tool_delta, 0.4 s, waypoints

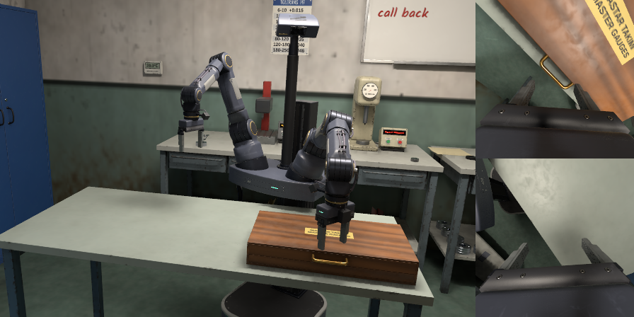R -189 371 1667, 0 100 0, -59 0 -81, 108. L 297 513 1073, 1 100 2, 85 -2 53, 79. Base. Camera 636, 1 24 97, 100 -3 0

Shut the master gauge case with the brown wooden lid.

R500500500 L501503494501499534517
